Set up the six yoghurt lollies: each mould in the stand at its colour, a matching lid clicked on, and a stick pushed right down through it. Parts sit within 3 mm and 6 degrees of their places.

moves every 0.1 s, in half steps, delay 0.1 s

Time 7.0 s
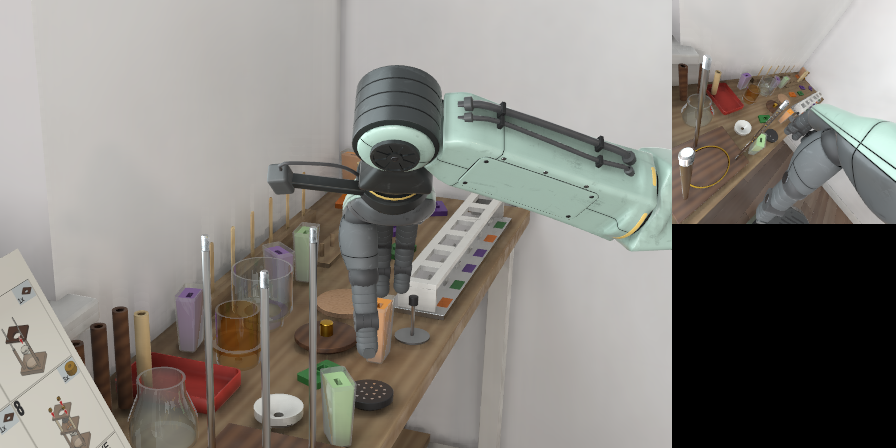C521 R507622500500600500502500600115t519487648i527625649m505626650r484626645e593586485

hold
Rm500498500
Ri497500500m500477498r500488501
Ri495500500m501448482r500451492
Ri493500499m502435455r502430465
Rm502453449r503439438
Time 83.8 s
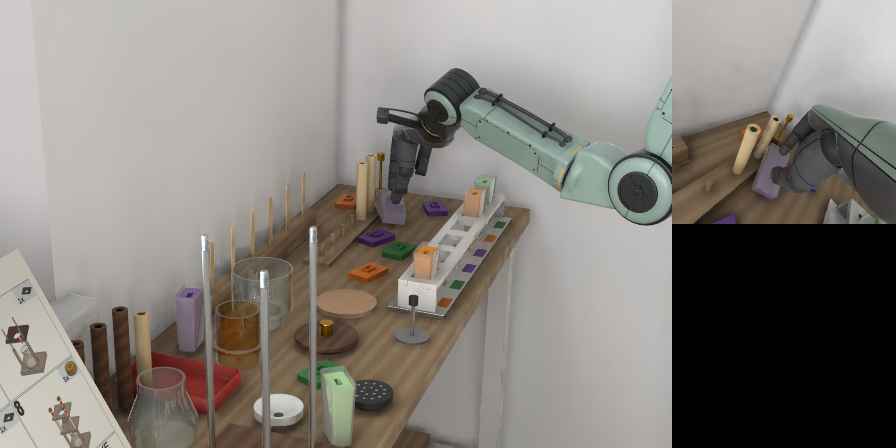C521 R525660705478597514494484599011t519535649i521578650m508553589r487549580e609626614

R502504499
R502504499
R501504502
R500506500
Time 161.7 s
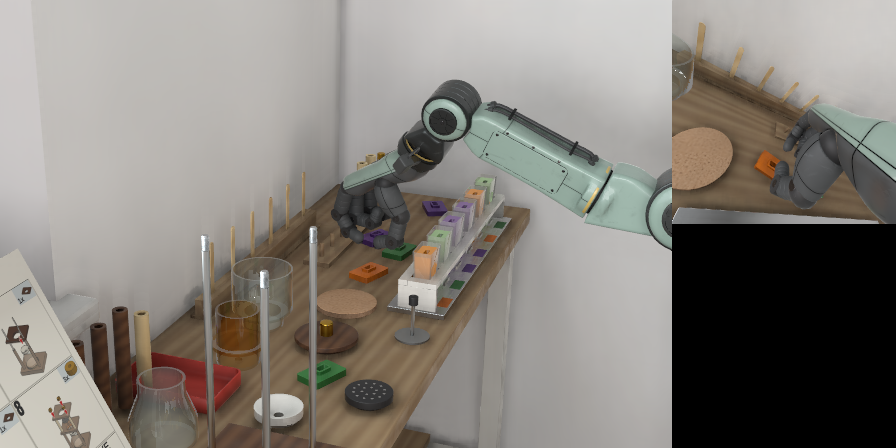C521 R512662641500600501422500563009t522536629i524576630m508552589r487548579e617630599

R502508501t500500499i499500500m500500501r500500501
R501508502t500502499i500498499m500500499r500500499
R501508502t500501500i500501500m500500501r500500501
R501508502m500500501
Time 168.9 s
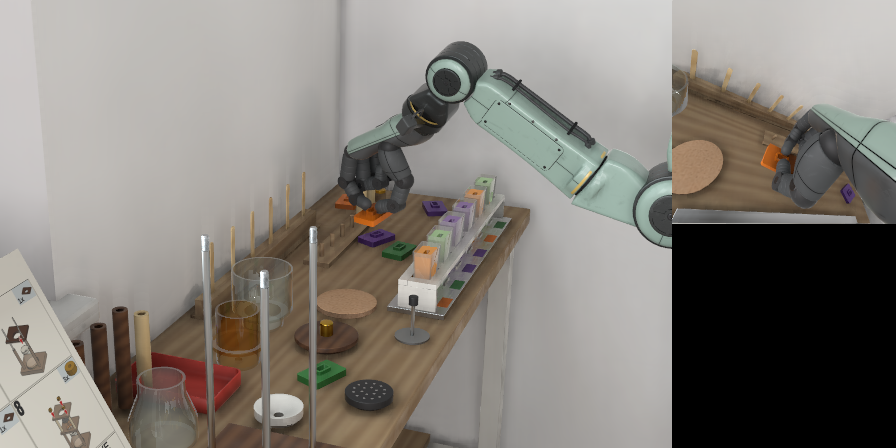C521 R514646642500600501423499564002t522540629i525568631m508554578r487551569e612629601

R515476479499494502500
R519482474499488502500
R525488466497486503500
R532494460497486505500
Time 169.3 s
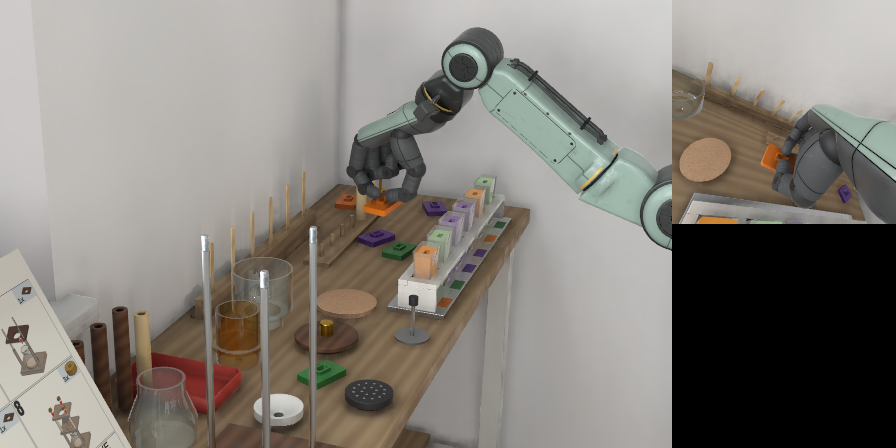C521 R518642637498600500420498559002t522540629i525568631m508554578r487551569e615630599

R535498455497484505500
R536500452495484506500
R534500453495486506500
R531500456497486505500
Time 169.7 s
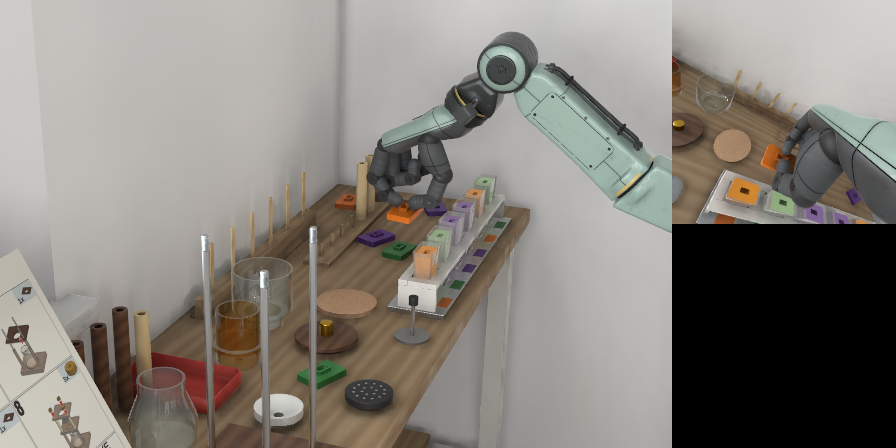C521 R526641625493600497413495549002t522540629i525568631m508554578r487551569e628631595

R525500466499488502500
R518502474497490503500
R511504482
R511508488498496501500
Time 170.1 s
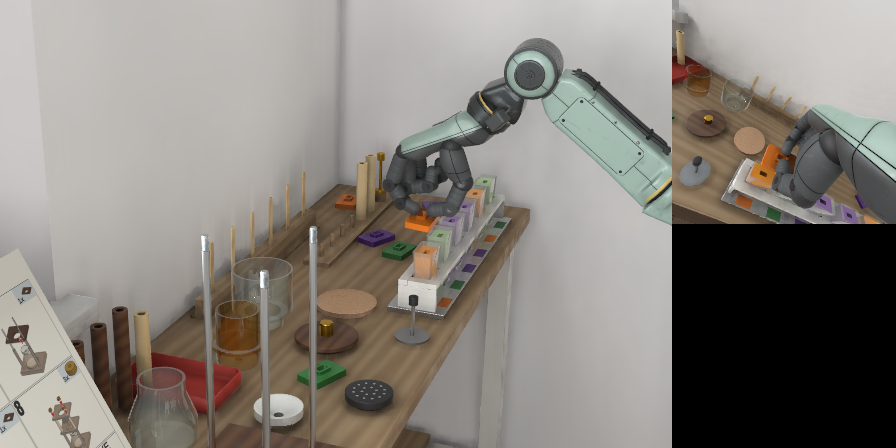C521 R531642619491599495410494542002t522540629i525568631m508554578r487551569e635632592

R508514491
R504520493
R503522495
R500520500t501504499
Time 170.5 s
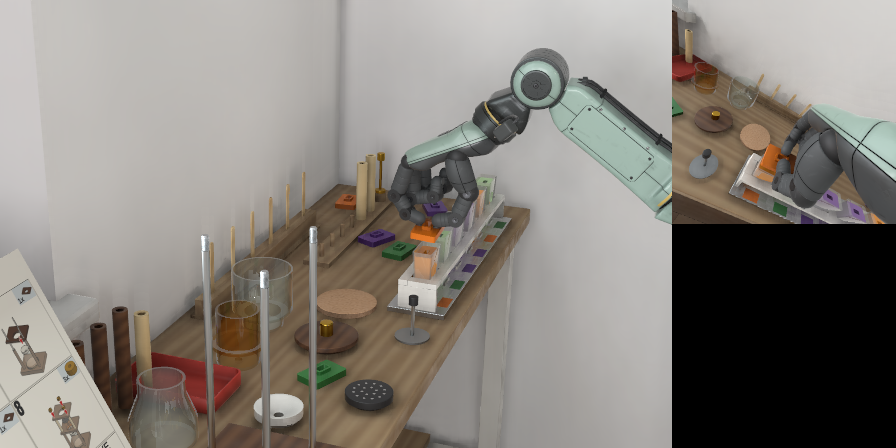C521 R532645617491599495409494541002t522540629i525568631m508554578r487551569e638631592

R500512500
hold
hold
hold
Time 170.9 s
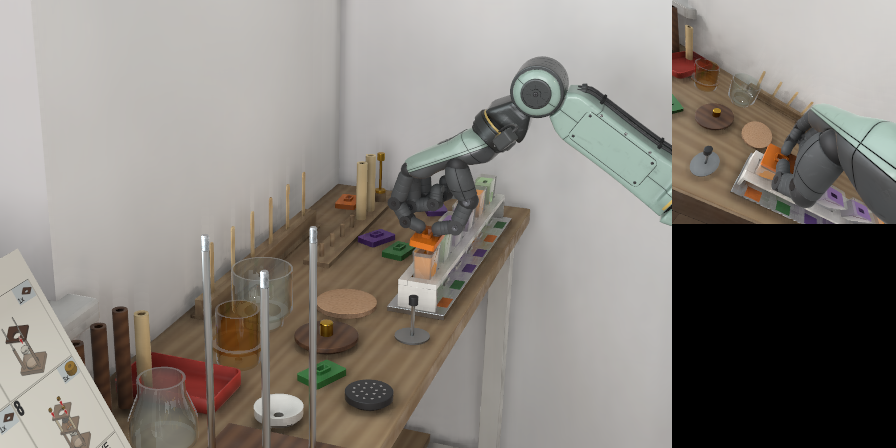C521 R532647617491599495409494541002t522540629i525568631m508554578r487551569e640631591

hold
R499500502498500499500
hold
R498502501498500499500
R500502500497500497500
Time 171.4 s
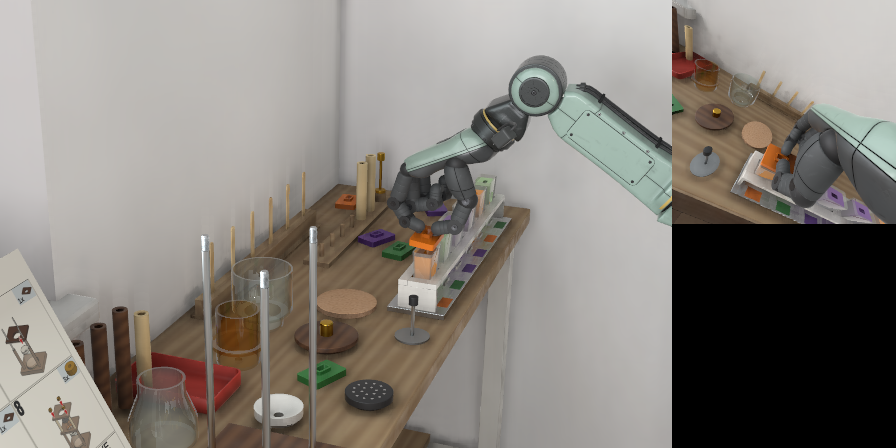C521 R532647617492599493409495541002t522540629i525568631m508554578r487551569e639631591

R500500500497500497500
R500500500498500499500
R500502500498500499500
R500502500497500497500
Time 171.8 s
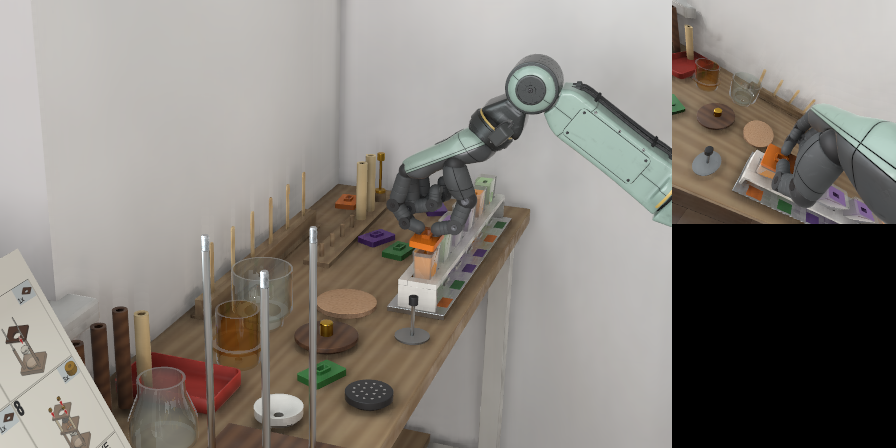C521 R532648617493599491409498541002t522540629i525568631m508554578r487551569e638631592

R498500501497500497500
R499500502498500499500
R501502502498500499500
R500502500496500499500
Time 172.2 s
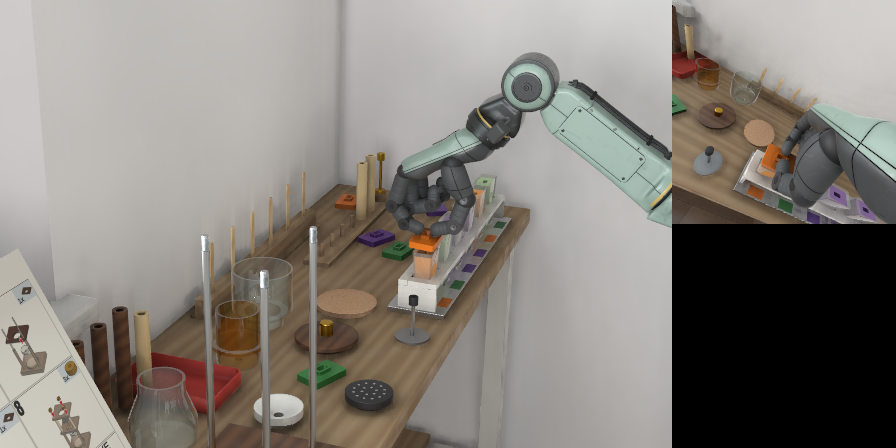C521 R532648617495599489409500541002t522540629i525568631m508554578r487551569e636632592

R500500500496500499500
R501500502497500497500
hold
R500502500498500499500
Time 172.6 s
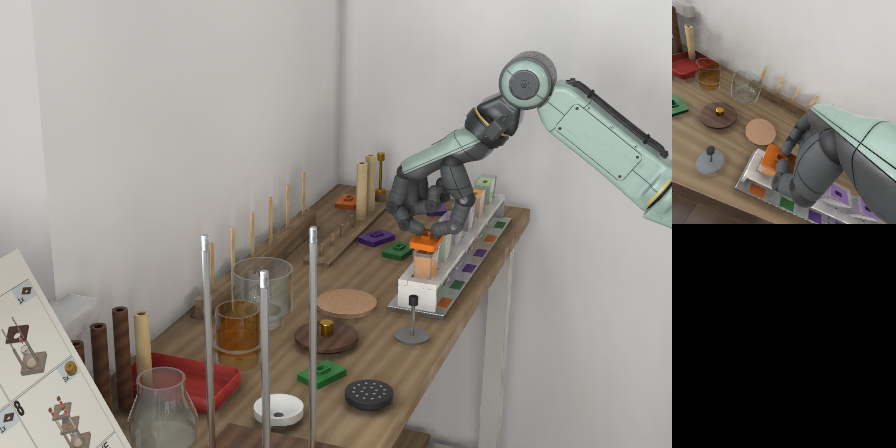C521 R532648617497599486409503541002t522540629i525568631m508554578r487551569e635632593

R500502500497500497500
R500502500497500497500
R500502500498500499500
R498504501
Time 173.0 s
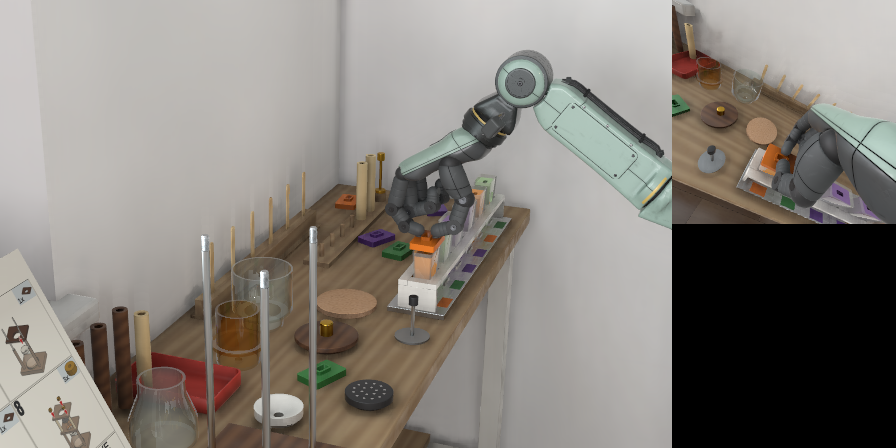C521 R532649617498599484409505541002t522540629i525568631m508554578r487551569e634632593

R500506500
R500508500
R500510500
R500508500
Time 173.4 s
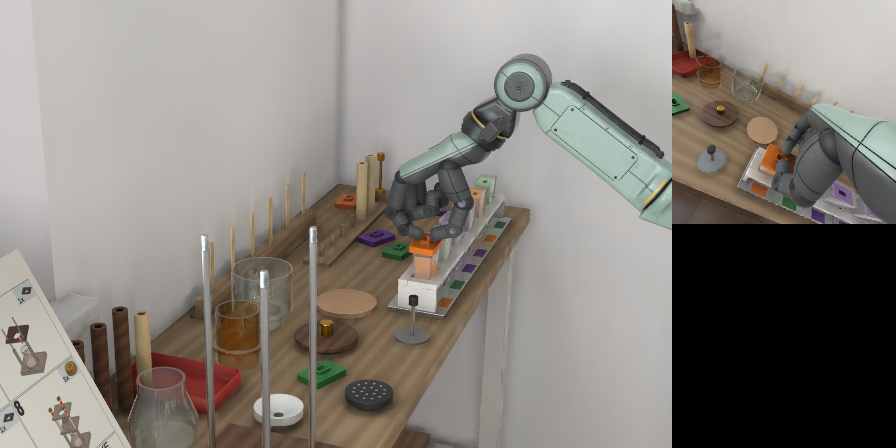C521 R532650617498599484409505541002t522540629i525567631m508554578r487551569e634632593

R500508500
R500508500
R500500500
R500498500
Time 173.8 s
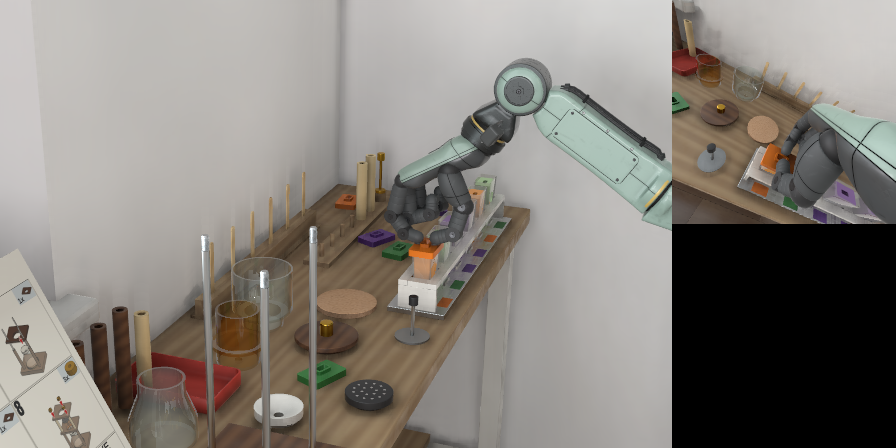C521 R532651617498599484409505541002t522540629i525567631m508554578r487551569e635632593

hold
hold
hold
hold
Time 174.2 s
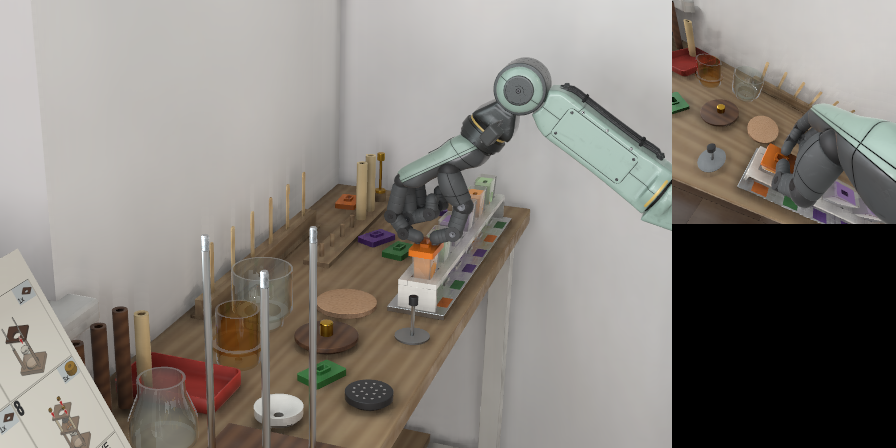C521 R532651617498599484409505541002t522540629i525567631m508554578r487551569e635632593

hold
R501502502
R500504500
R502508499
hold
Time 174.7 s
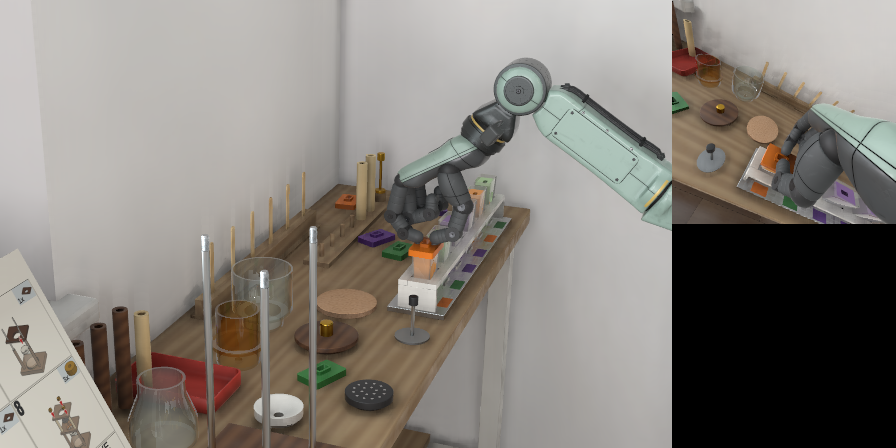C521 R532651617498599484409505541002t522540629i525568631m508554578r487551569e635632593

hold
hold
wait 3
R500502500
R499502498
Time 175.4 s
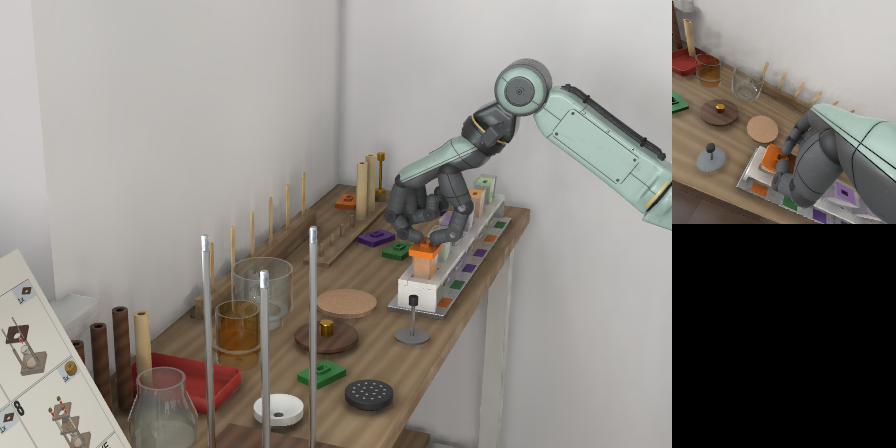C521 R532652617498599484409505541002t522540629i525568630m508554578r487551569e635632593

R501502498
R501500498
R501498498
R500496500
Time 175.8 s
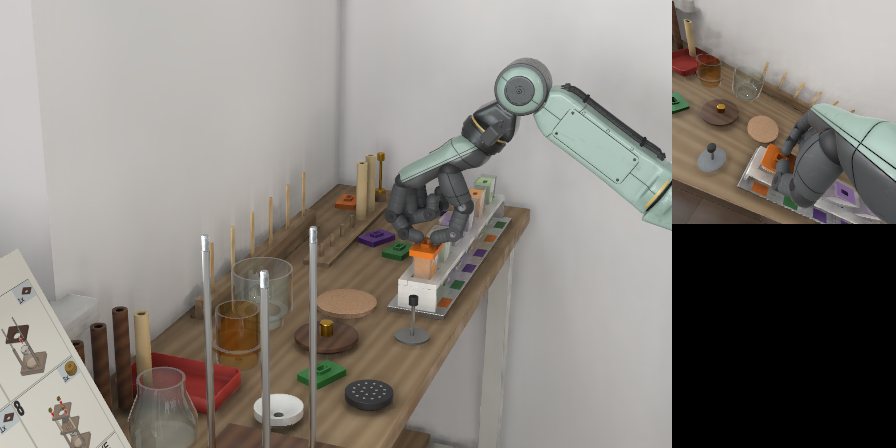C521 R532651617498599484409505541002t522540629i525568631m508554578r487551569e635632593

hold
hold
hold
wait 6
R500500500t501502499i500498499
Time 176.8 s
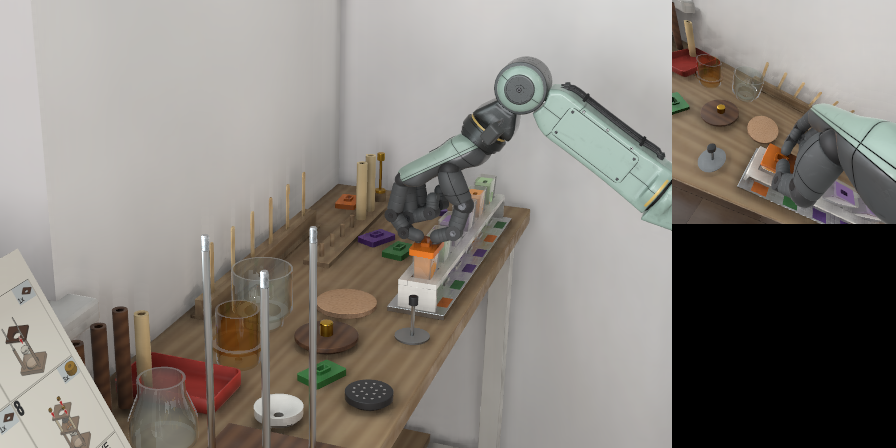C521 R532651617498599484409505541002t522540629i525568631m508554578r487551569e635632593

R500502500t500501500i500499500
Rt500499500i500501500
hold
Rt500498500i500502500
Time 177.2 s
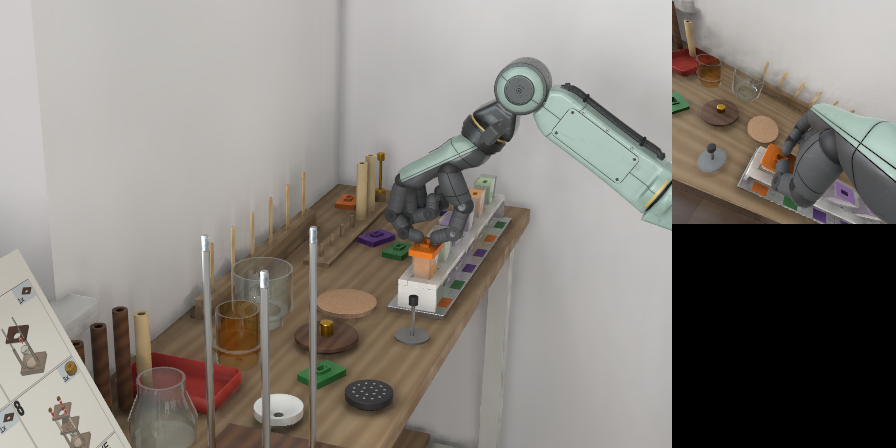C521 R532651617498599484409505541002t522540629i525568631m508554578r487551569e635632593

Rt500497500i499505500m500499503r500499503
Rt500496500i499506500m500499506r500499505
Rt500498500i499505500m500499506r500499506
R500498500t500501500m500500506r500499506
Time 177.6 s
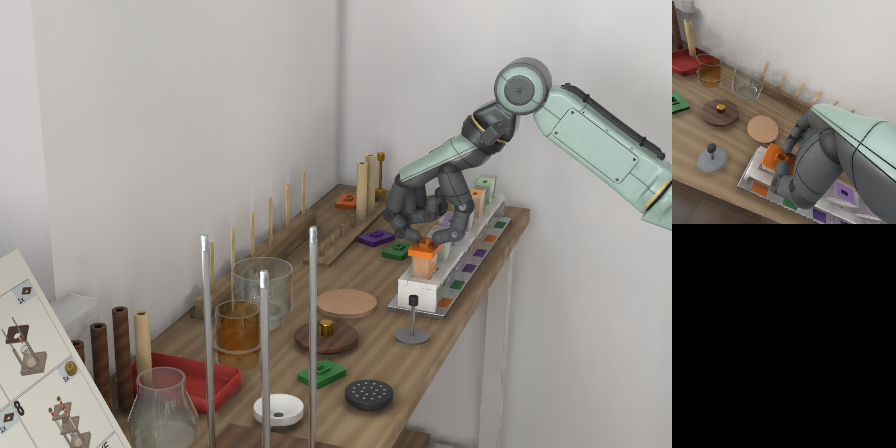C521 R532651617498599484409505541008t522536629i524574631m508553583r487549574e635632593

R500490500m500500505r500499505
R499480498m500500504
R496474493r500500502
R493472490m500500502
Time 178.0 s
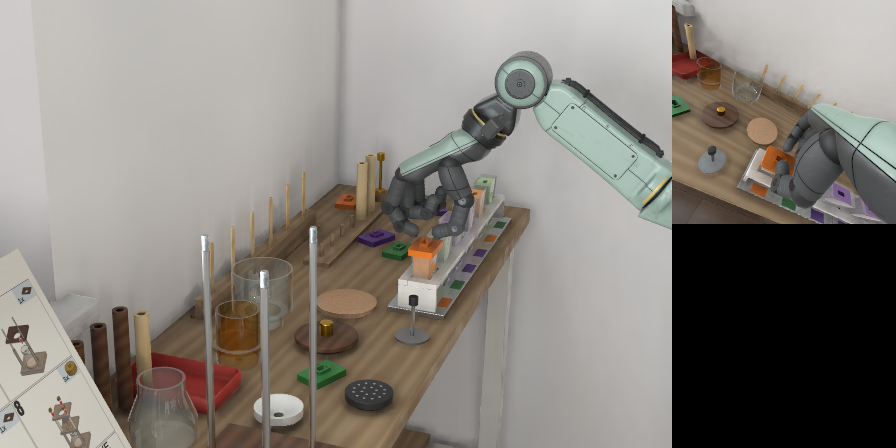C521 R531647616498599484409505541007t522538629i524575631m508552588r487548579e633632593

R489476484r500500501
R486480479
R485486475501504498500
R482490472504510499500
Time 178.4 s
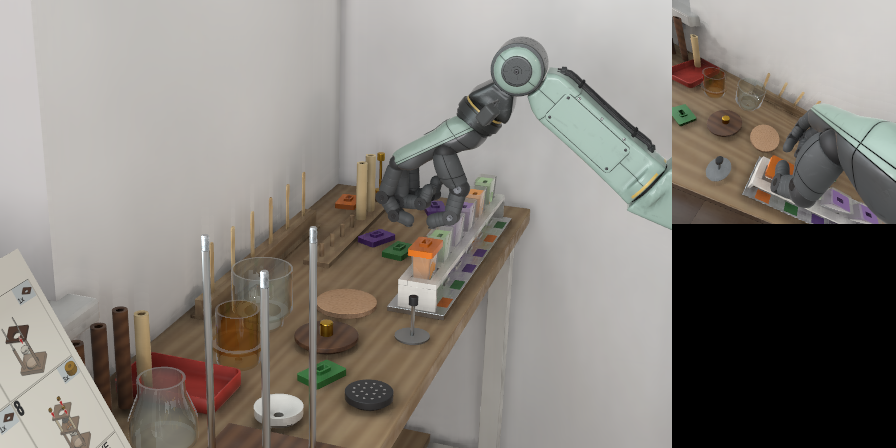C521 R529643612499599485410505543007t522538629i524575631m508552590r487548579e629631594

R477494463504510499500
R470498453504510499500
R461500443506510498500
R457498437506512498500
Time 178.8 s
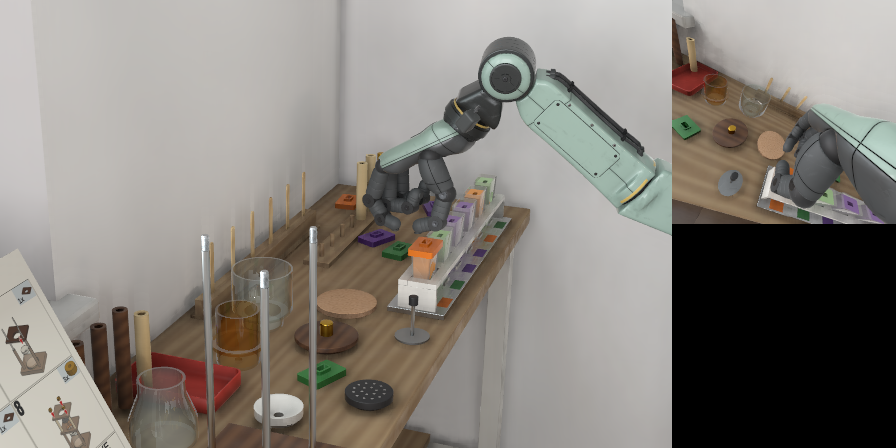C521 R523642604498599488413505549007t522538629i524575631m508552590r487548580e625631594

R456498436506512498500
R458498435504512499500
R458498433504512499500
R456500434506510498500
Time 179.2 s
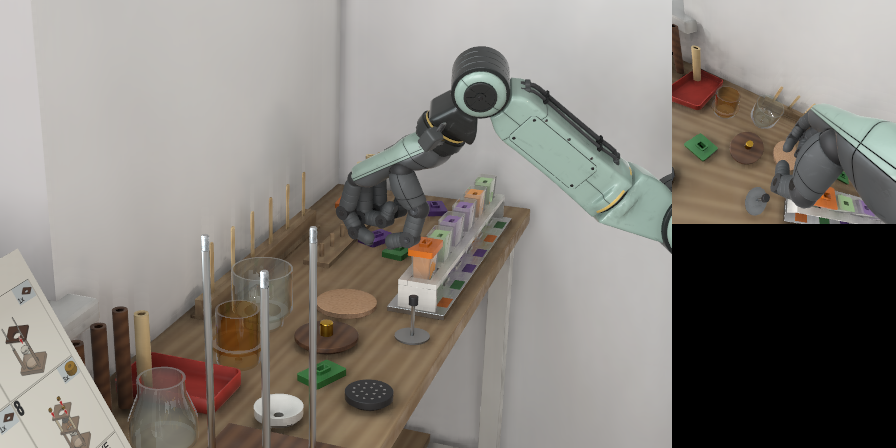C521 R512642587499600493419503559007t522538629i524575631m508552590r487548580e612629589

R456500436506510498500
R459500439504512499500
R463500444504510501500
R470502453504510501500
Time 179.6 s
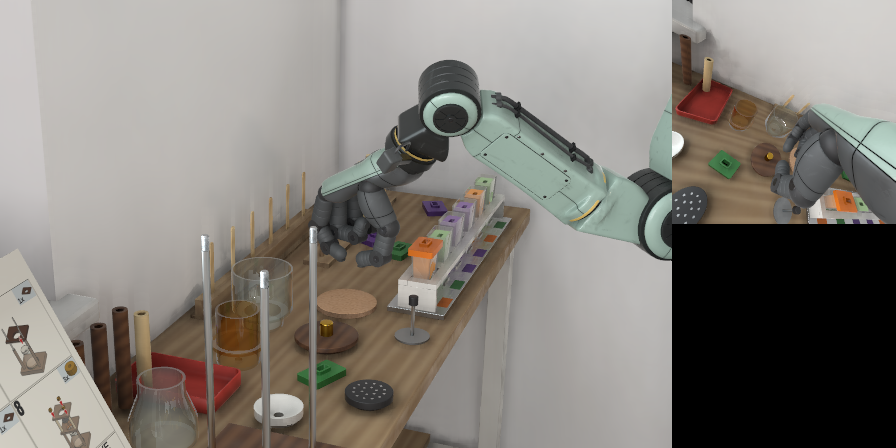C521 R503642574500600498424501565007t522538629i524575631m508552590r487548580e601626582

R476508461504508499500
R480516466504506499500
R483526471
R486532479
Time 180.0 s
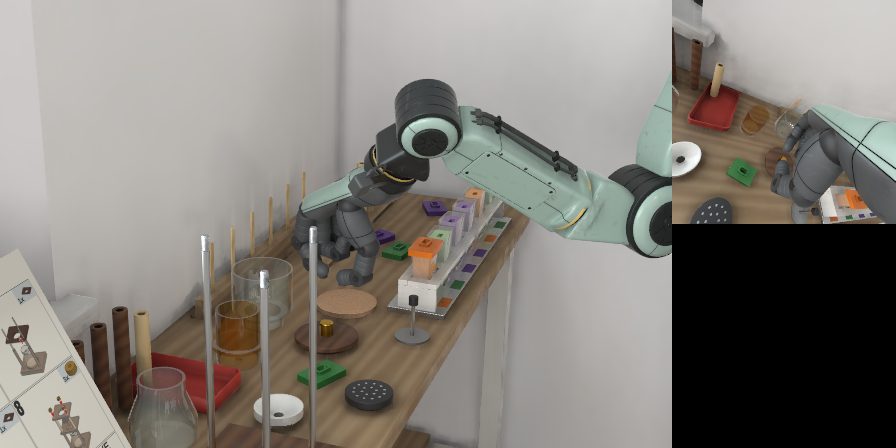C521 R499645567500600501428500569007t522538629i524575631m508552590r487548580e597623578

R491540484
R494546485
R496550487
R499548488
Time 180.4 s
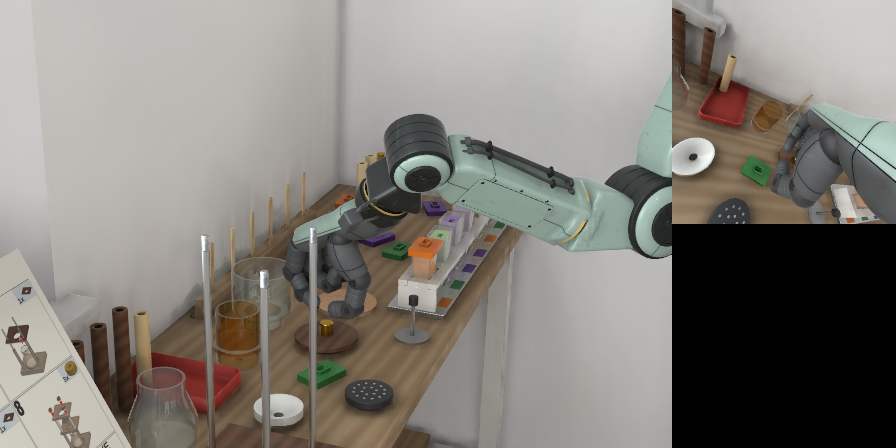C521 R497656562500600501428500569007t522538629i524575631m508552590r487548580e597623577

R498536492
R498522494
R499510496
hold
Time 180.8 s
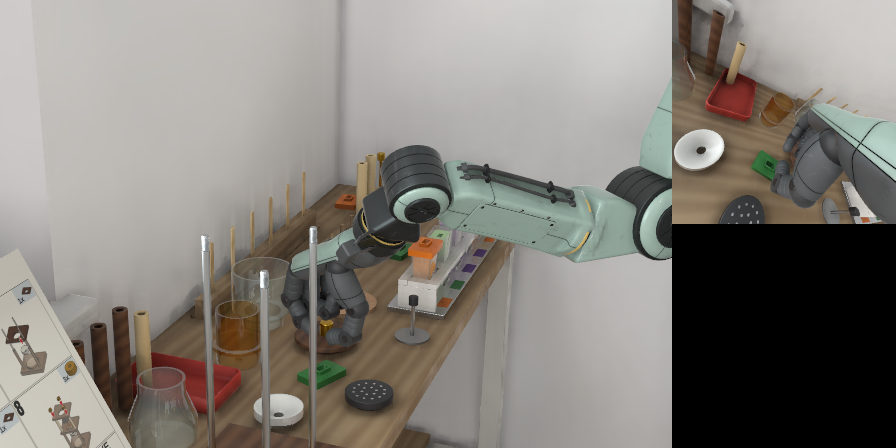C521 R496662561500600501428500569007t522538629i524575631m508552590r487548580e598624577

hold
R500500500
R500504500
R500508500
R500508500
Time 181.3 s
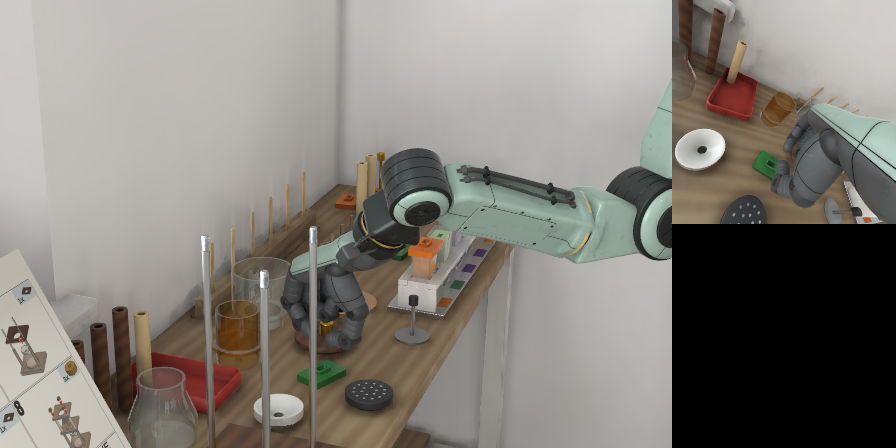C521 R496663561500600500428500569007t522538629i524575631m508552590r487548580e598624577

R500508500
R500508500
R500510500
R499510498
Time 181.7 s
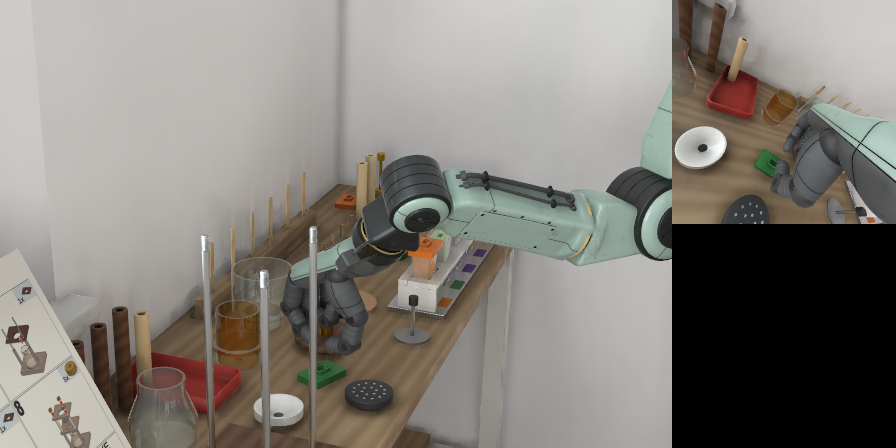C521 R496665561500600500428500569007t522538629i524575631m508552590r487548580e598624577

R499508498
R500508500
R502508499499502502500
R502508499
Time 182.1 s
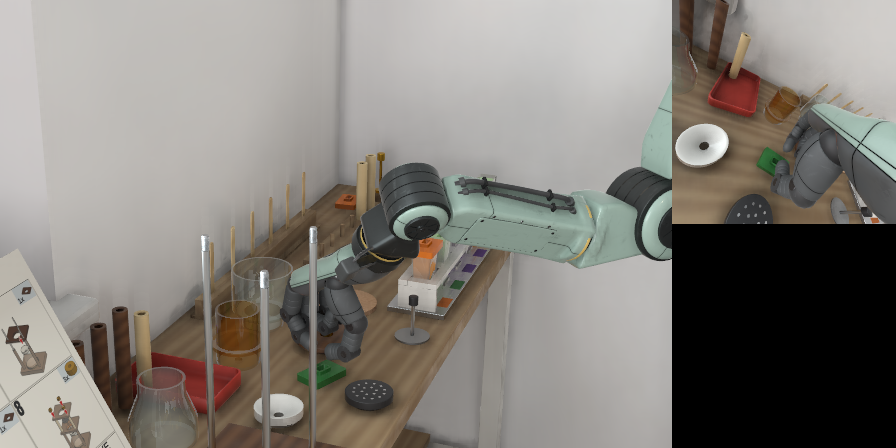C521 R496667561499600500428500570007t522538629i524575631m508552590r487548580e599624577

R500508500500500500500
R500510500
R500510500
R500510500
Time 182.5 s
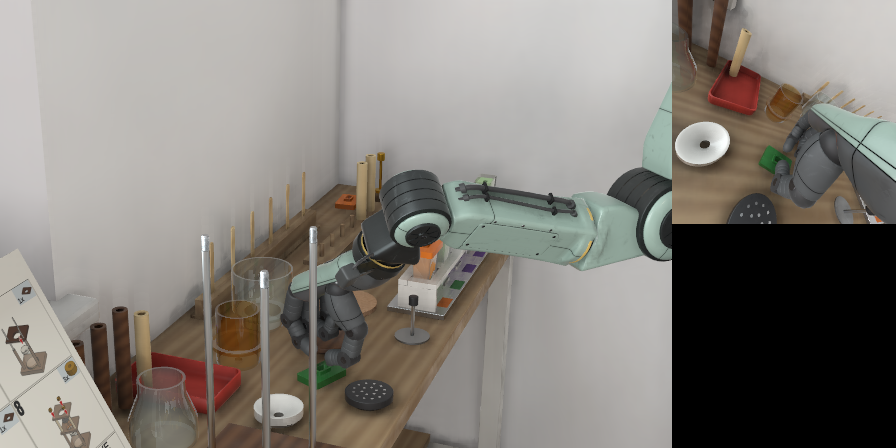C521 R496669561499600500428500570007t522538629i524575631m508552590r487548580e599624577

R502508499
R502508499
R500508500
R500508500
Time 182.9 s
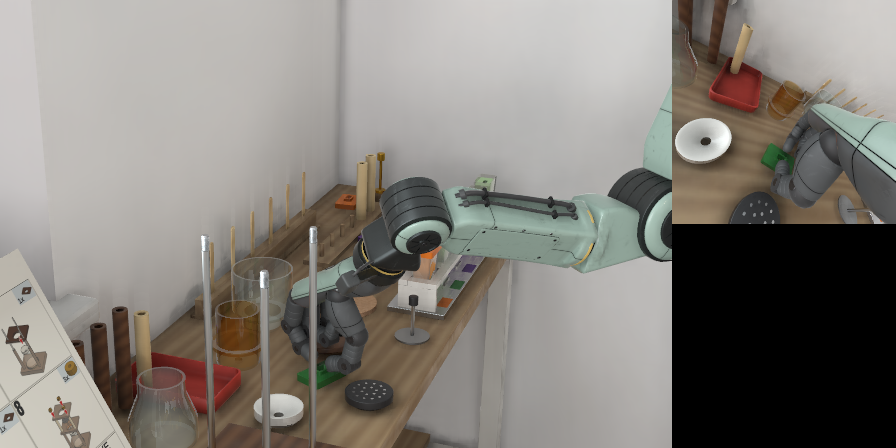C521 R496671560499600500428500570007t522538629i524575631m508552590r487548580e599624578

R500510500
R500510500
R501508502
R500500500
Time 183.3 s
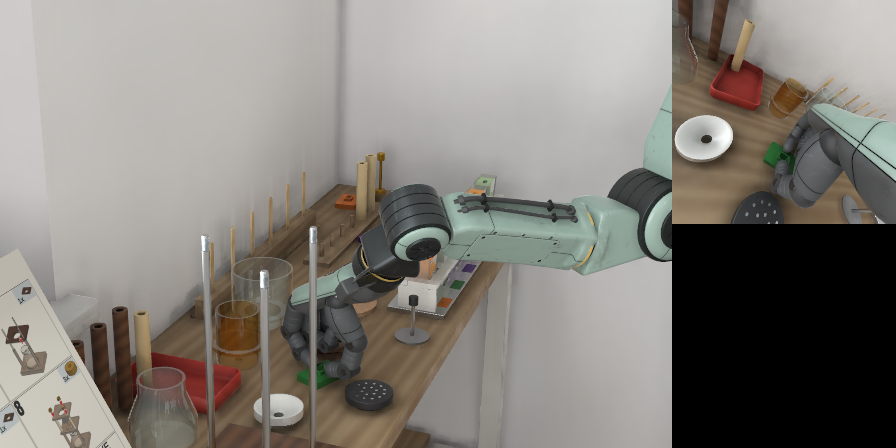C521 R496672561499600500428499570007t522538629i524575630m508552590r487548580e600624578

hold
R500500500
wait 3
Ri500501500
hold
hold
Ri499501500
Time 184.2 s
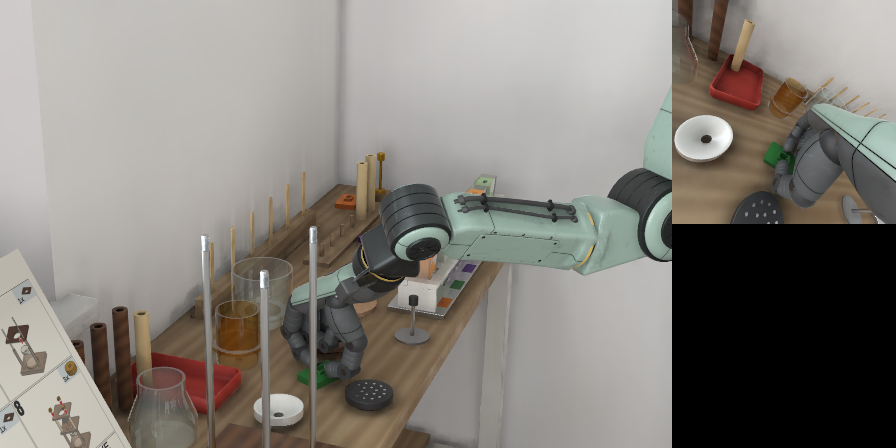C521 R496672560499600500428500570007t522538629i524576630m508552590r487548580e600624578

R500502500
hold
R500502500
Ri500500501
Rt500500499
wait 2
Rt500503500i500496500
Ri500495500
Rt500503500
Rt500498500i501496500
Ri500496500
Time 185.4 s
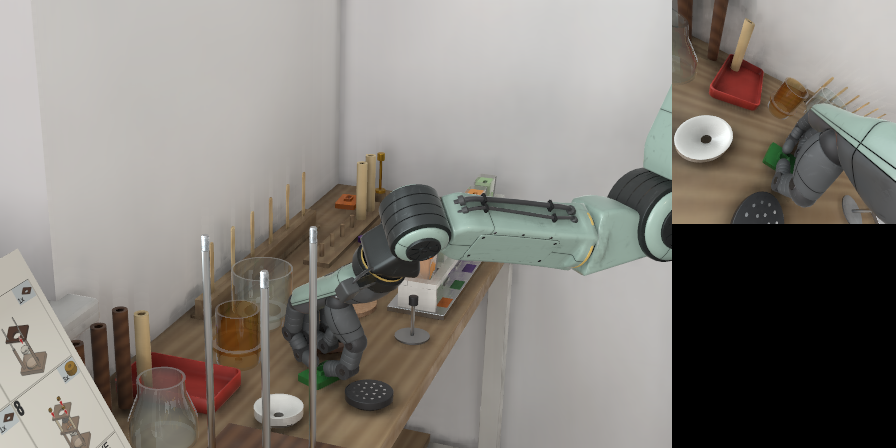C521 R496672561499600500428499570003t522540628i524571630m508552590r487548580e599624578

Ri500496500
R500502500i500496501
Ri500499501
Rt500503500i500500499m500500499r500500499
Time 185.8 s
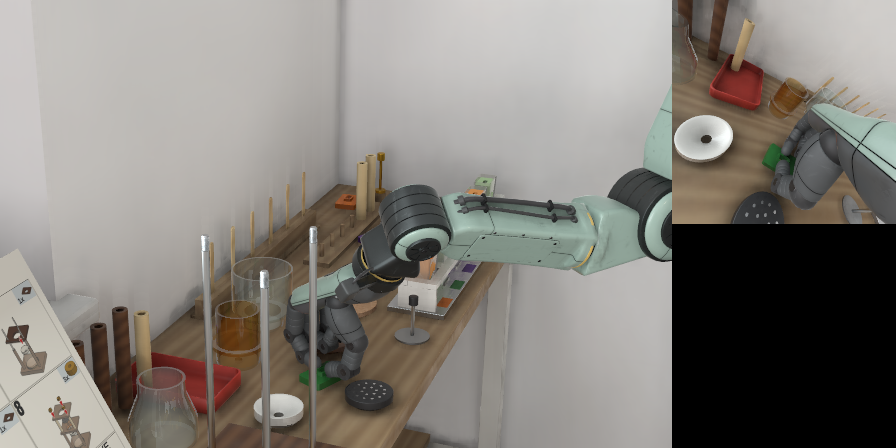C521 R496672561499600500428499570003t522538628i525566631m508552590r487548580e599624578

Rt500505499i500499499m500499496r500500496
hold
Rt501505499i501497499m500500496r500500496
Rm500500496r500500497
Rm500500496r500500497
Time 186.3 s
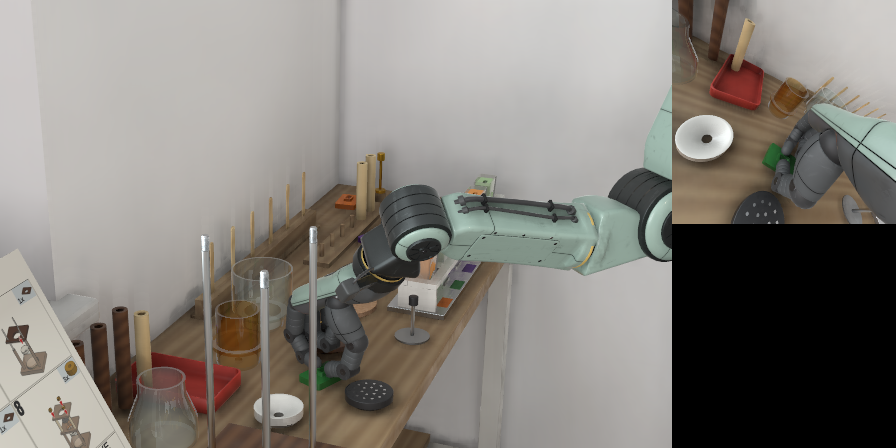C521 R496673560499600500428500570001t522539629i525567630m508552586r487548575e600624578

Rm500500496r500500497
hold
R500500500m500501497r500501497
R500498500
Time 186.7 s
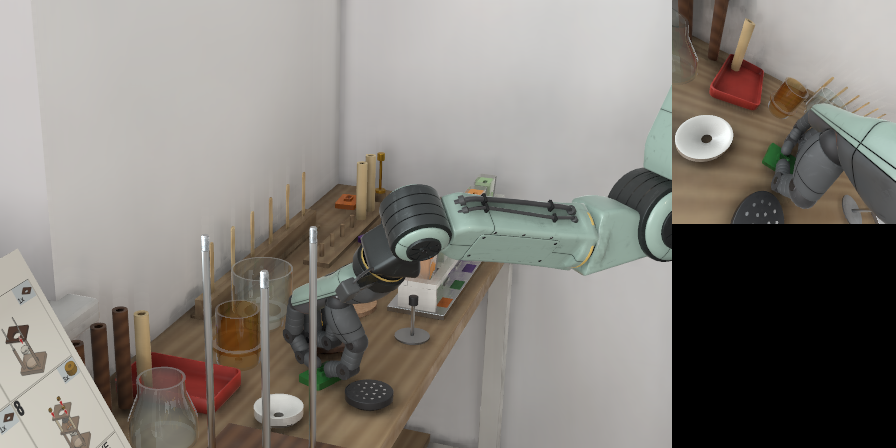C521 R496672560499600500428500570001t522539629i525567630m508552581r487549572e600624578

R501496502
R501492502m500501499r500502499
R500488500
R500482500
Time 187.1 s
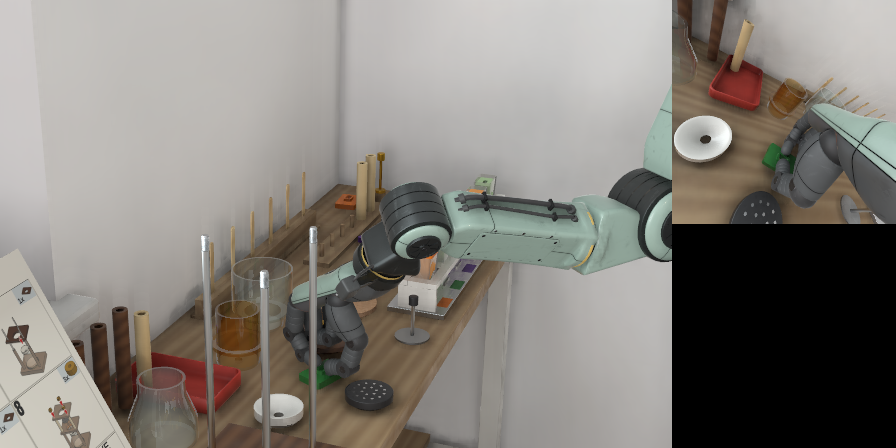C521 R496671561499600500428500570002t522540629i525568631m508553579r487550569e599624578

R500476500
R501466502
R501458504
R502448506
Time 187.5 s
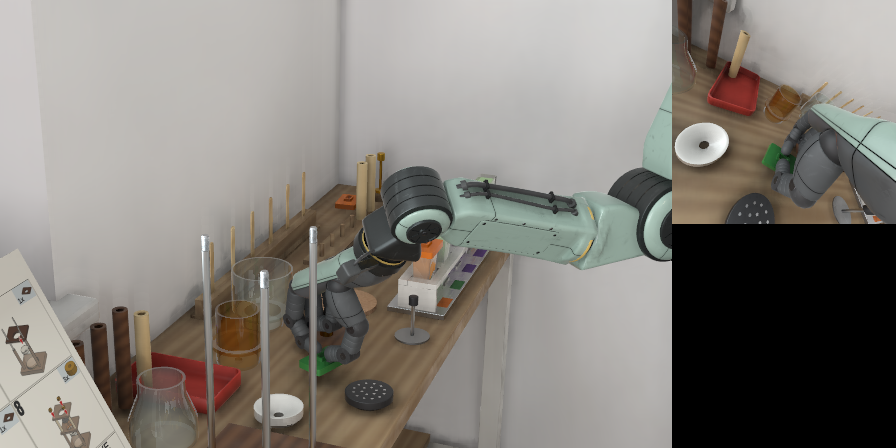C521 R496666561499600500428500570002t522540629i525568631m508554578r487551569e599624578

R502440508
R503442510
R504448513
R508458521
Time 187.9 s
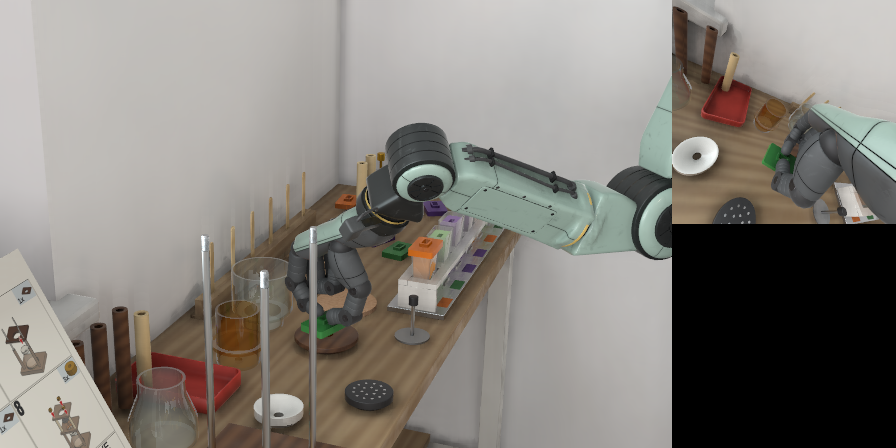C521 R497652563499600500428499570002t523540629i525568631m508554578r487551569e597623577

R514466525
R517474530502494499500
R519480536502488499500
R523486545499484498500
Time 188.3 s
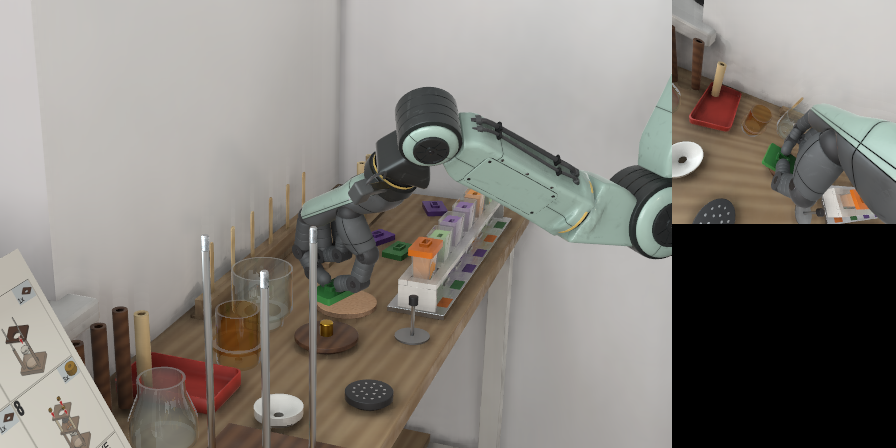C521 R499646568499600500427499568002t523540629i525568631m508554578r487551569e598624579

R528490552499484498500
R529492558500484500500
R530494560500484500500
R532494560502486499500
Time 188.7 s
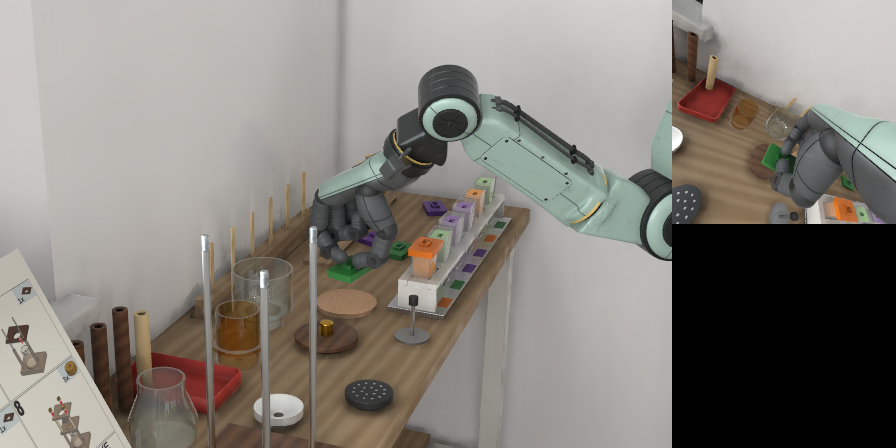C521 R505643579500600500419500558002t523540629i525568631m508554578r487551569e605627585

R532494560502486499500
R531494558500484500500
R531492558500484500500
R531494558502484499500
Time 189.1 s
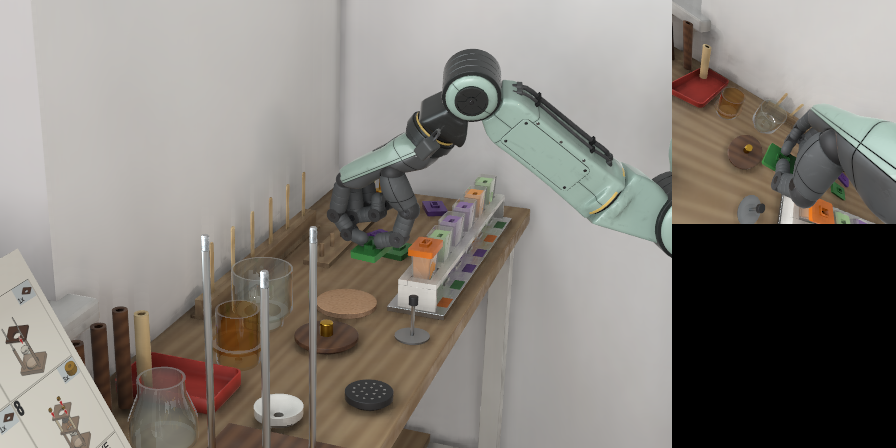C521 R512642593500600500412500548002t523540629i525568631m508554578r487551569e614630591

R531496558502484499500
R533494557500488500500
R535496557500492500500
R535498557
